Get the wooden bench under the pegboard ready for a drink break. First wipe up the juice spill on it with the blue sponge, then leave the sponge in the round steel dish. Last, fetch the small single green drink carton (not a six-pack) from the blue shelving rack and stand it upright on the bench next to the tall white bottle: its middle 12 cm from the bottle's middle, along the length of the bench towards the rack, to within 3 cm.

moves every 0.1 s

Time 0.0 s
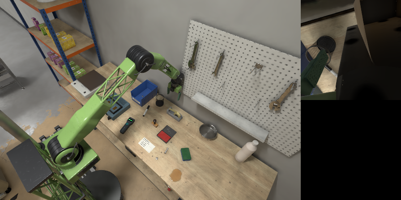C550 R551787502500600500573500432104e484646448

hold
R495498498501498499500
R488496496501494499500
R479492492502489498500
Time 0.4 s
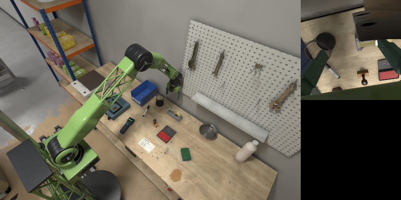C550 R547786500501600501578500437104e483643448

R473490490504485497500
R468489489504484498500
R467488489504483498500
R467489490504483498500
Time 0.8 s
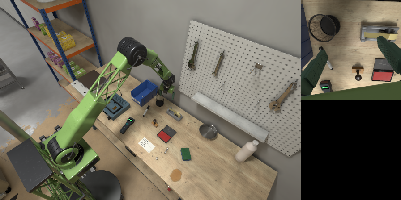C550 R533781496504600509591500459104e475630443

R467488489505484498500
R471490490504486499500
R478493492503488500500
R486496496502492500500
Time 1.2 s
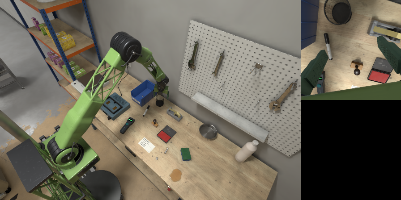C550 R522777492504599515598500478104e468621439

R494498498
hold
hold
hold
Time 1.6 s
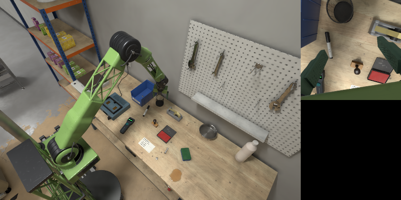C550 R521777491504599516598500479104e467620438

B500501497
B500502488
B500505476
B500508464
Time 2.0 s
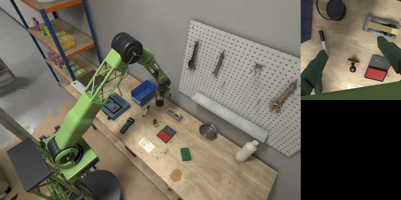C550 R527777484504599515597500474104e470620435

B500510454
B499511446
B498513438
B498515431
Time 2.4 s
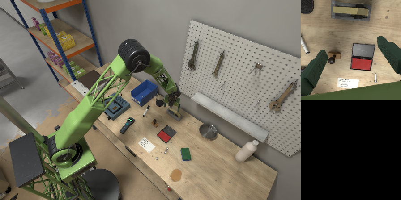C550 R545777455507599514590500457104e479620419

B497516427
B496516425
B495516425
B494515426
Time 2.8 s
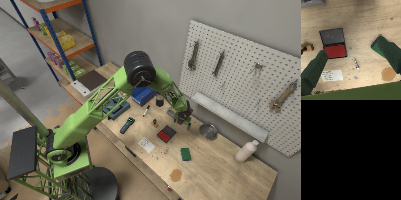C550 R559777414510599512578500438104e487620394

B494514429
B494512434
B493510441
B494509450
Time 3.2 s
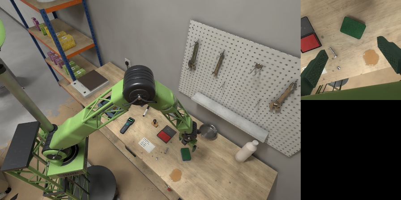C550 R562777375512599510564500423104e487620369

B495507459
B496505470
B498503481
hold
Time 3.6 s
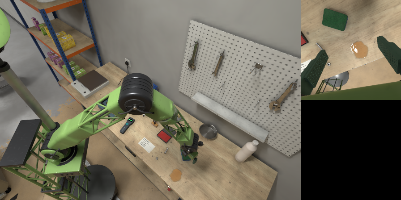C550 R561777359513599509558500418104e486620357

hold
hold
hold
hold
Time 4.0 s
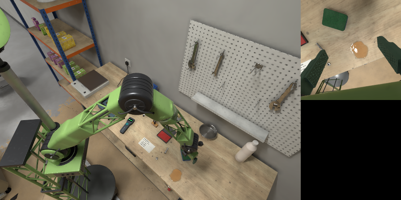C550 R561777360513599509558500418104e486620357

R502504501501496499500
R503509502501492499500
R505513502502488498500
R506515503503485497500
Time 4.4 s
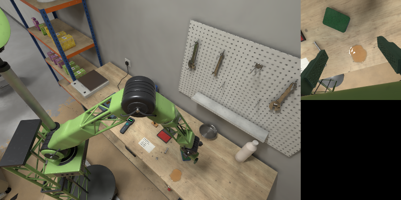C550 R562781361514598514569500428104e488623356

R506516503503484497500
R506517504503483497500
R505517505503483497500
R505516504504484498500
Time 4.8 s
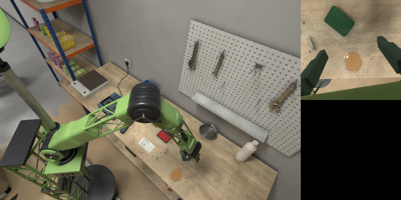C550 R565788363513597522585500448104e493629353

R505516504504484498500
R505517504504484498500
R504517506505484498500
R504517506505484498500
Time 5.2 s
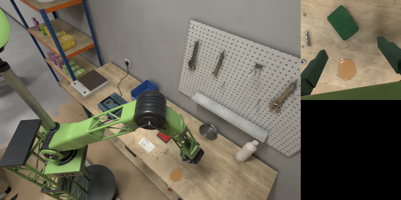C550 R567796365509595531596500471104e499637350

R504517505504483499500
R503517506505483499500
R502517506505484499500
R503517505505485500500
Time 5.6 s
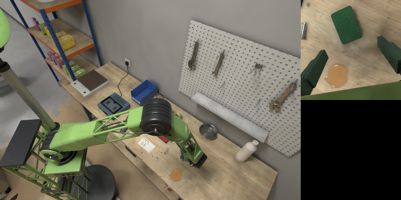C550 R568804367501592539600500496104e505646349

R502514504504488500500
R501510503503491500500
R500504502502495500500
hold
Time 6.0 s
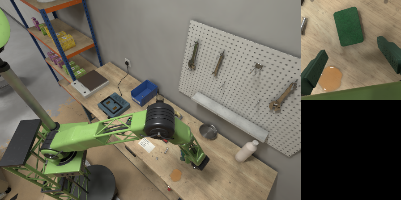C550 R569807368496590542600500508104e509653348

hold
hold
R500506507500500500490
R499513515
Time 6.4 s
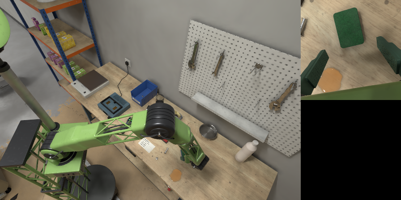C550 R569809370496590543600500508097e509654348

R499521523
R498526525
R499527520
R499522514
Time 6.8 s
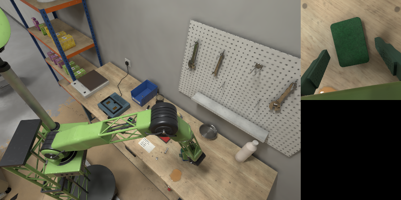C550 R568820380496590542600500508094e513661355

R499516509
R499512505500500500460
R500507502500500499460
R500503501500500499460
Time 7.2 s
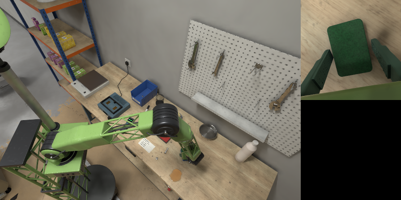C550 R568825382497590543600500508073e515665357

R500501501500500500463
hold
hold
hold
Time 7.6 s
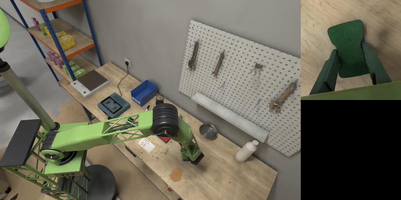C550 R568825382497590543600500508045e516665357

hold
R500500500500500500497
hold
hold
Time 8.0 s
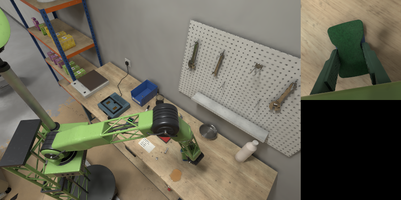C550 R568825382497590543600500508044e516665357

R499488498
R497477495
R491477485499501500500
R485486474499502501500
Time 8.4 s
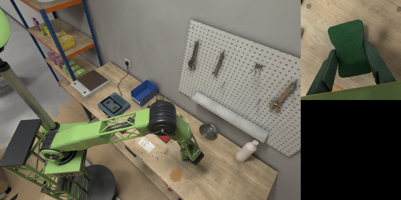C550 R565817378497591542600500507054e512659355

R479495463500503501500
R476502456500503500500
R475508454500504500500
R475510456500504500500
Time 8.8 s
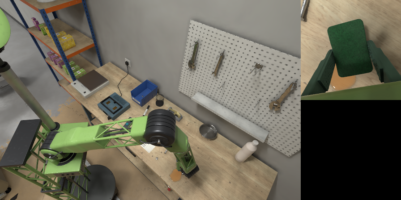C550 R554818358499591542600500501063e509655341

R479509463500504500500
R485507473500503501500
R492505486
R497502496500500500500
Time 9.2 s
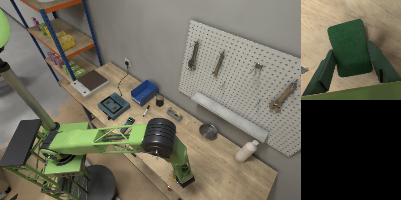C550 R549821348501591542600500498056e508656330

hold
R500500500
hold
R499504500
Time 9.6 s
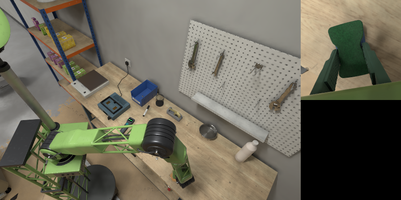C550 R549821348501591542600500498044e507656330

R497513501
R490516500
R479509499
R472502495
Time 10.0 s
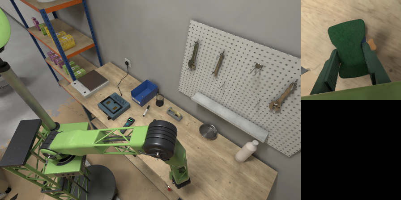C550 R542825348501590543600500498044e509658329

R473502488
R486502482
R504500480
R520501484
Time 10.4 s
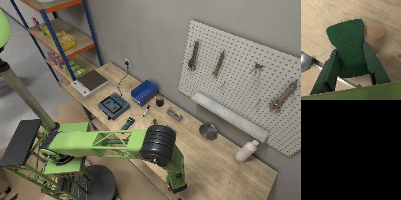C550 R539826341501590543600500498044e507657323

R530501491
R532501500
R530501509
R519501516
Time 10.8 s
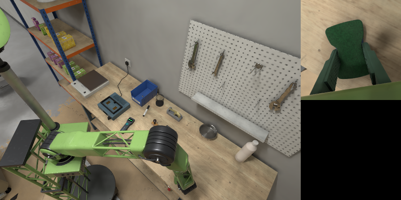C550 R552826342500591543600501498044e509661325

R500501520
R484500518
R473500511
R469501502
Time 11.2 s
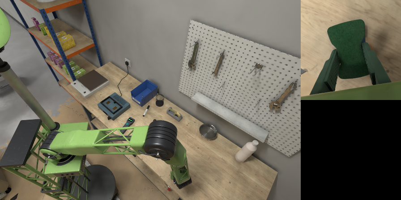C550 R546826348501591542600500498044e509659329

R470501493
R479501485
R496500480
R513501481
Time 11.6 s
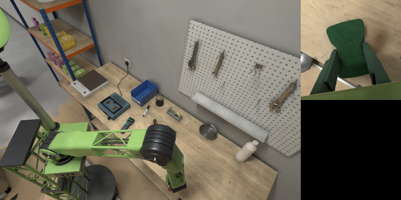C550 R538826342501590543600500498044e507657324

R525501487
R532500496
R534499505
R532494514
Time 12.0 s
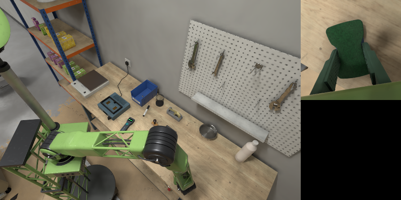C550 R552825341500590543600501498044e509661324

R529483524
R528477533
R529478538
R528483537
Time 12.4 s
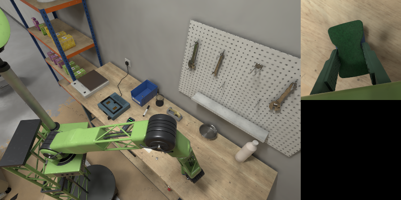C550 R564816356500591542600500498044e510657336

R523488531
R516492521
R508497509
hold
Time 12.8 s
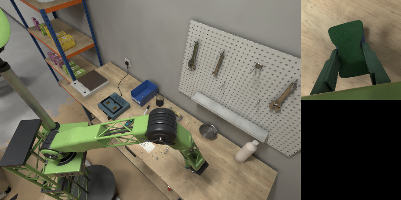C550 R570813364501591542600500498044e510657344

R499500500
hold
R503500505
R510500513501501499500
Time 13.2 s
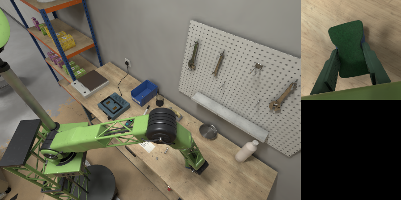C550 R571813365501590543600500498044e511657344

R518499523501502499500
R525498532502502500500
R530497538503502500500
R531497540503502500500
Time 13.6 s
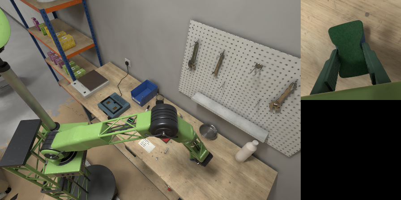C550 R583812380502589545600500494044e513661353

R531495540503503499500
R531494540503503499500
R532492539503503499500
R532492538503504499500
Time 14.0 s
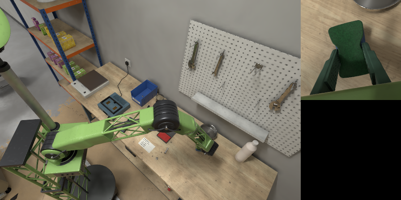C550 R597810398505587549599500490044e516667364

R531493538
R531495539502502499500
R531497540502502500500
R531500540
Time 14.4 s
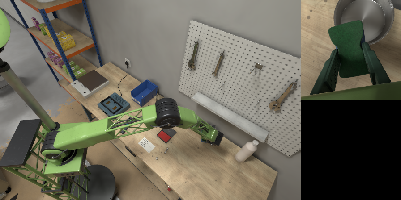C550 R611807415506586551599500487044e519675374

R529502539
R526508535500501499500
R521516528499501499500
R513526517498500499500
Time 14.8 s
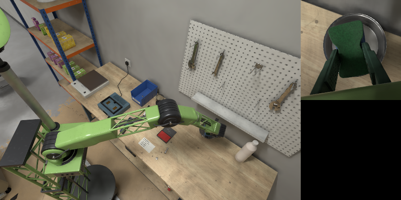C550 R620811428507587550599500486044e523689384

R506529509498500500500
R503523504498500500500
R501514502
R500507500
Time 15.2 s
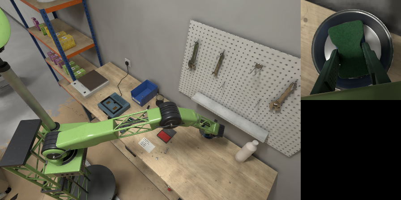C550 R622821431506588547599500487044e525698387

R500502499
hold
hold
R500501499500500500526
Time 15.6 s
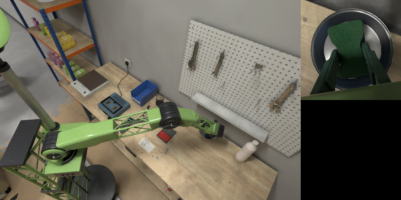C550 R622821431507588547599500487044e525698387

hold
hold
hold
hold
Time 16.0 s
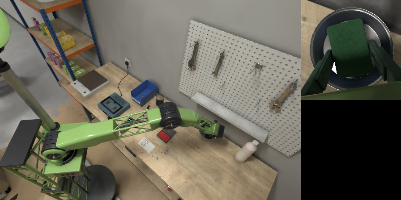C550 R622822431507588547599500487070e525699387

hold
R499494499500500500510
R496483495501500500500
R491470491502501500500
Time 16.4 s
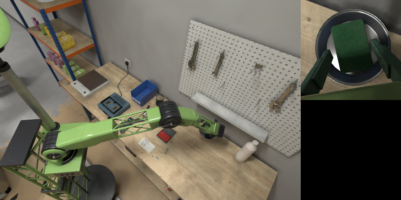C550 R621817429507587548599500487080e524695386

R484461487502503500500
R475459487501506500500
R466464488498510501500
R460470488496512502500
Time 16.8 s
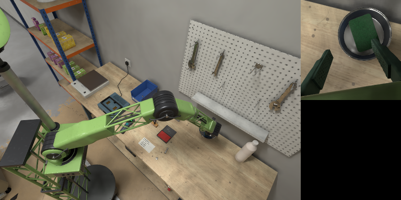C550 R608800424512588547597500475080e517671383

R457472489496513502500
R456472489496514502500
R456473490496513502500
R456473491496513502500
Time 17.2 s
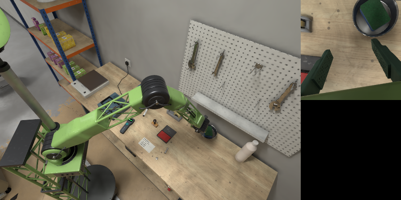C550 R589788419520590539589500455080e504646383

R456473490496513502500
R456472490497513503500
R456472490497513503500
R456473490497513503500
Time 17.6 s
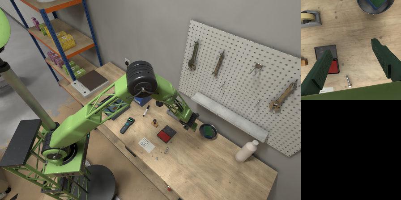C550 R569775414524592530578500438080e489626384

R456472491497512502500
R456472492498512502500
R455472492498513503500
R455473491498513503500
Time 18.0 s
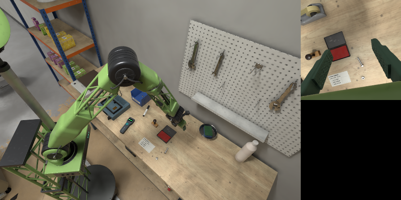C550 R549762410527594522565500424080e472609384

R456473491498512503500
R456472492498512503500
R455472493499513502500
R455473492499512502500
